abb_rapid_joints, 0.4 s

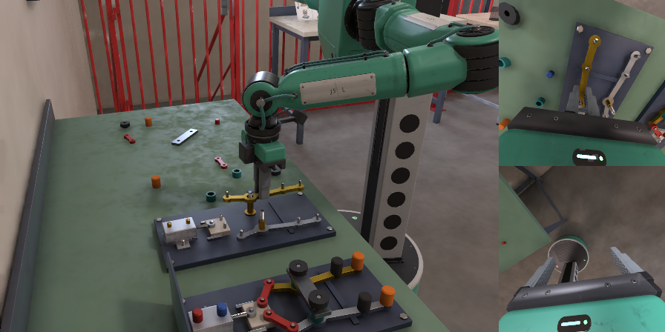R joints 93 64 -66 119 -75 112 -116, 456 -321 1143, -1 0 -100, -9 -100 0, 110. L joints 78 98 -88 108 88 -79 31, 400 605 920, 0 0 -100, -35 94 0, 11. Torso joints 629. Base. Camera 471 1393 1397, -5 -88 -47, -100 6 0
T_ROB_R: MoveAbsJ [93.0,64.2,-66.0,119.5,-74.6,112.3,-116.2], vmax, fine, tool0;
T_ROB_R: g_MoveTo 110.0;
T_ROB_L: MoveAbsJ [77.7,98.0,-88.1,108.2,88.1,-79.4,30.6], vmax, fine, tool0;
T_ROB_L: g_MoveTo 11.1;
Set_torso [629.1];
Set_base [0.0,0.0,0.0];

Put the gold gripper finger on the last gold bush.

T_ROB_L: MoveAbsJ [77.2,97.9,-88.5,108.0,87.9,-78.5,30.6], vmax, fine, tool0;
T_ROB_L: g_MoveTo 0.1;
Set_base [0.0,-0.1,0.0];
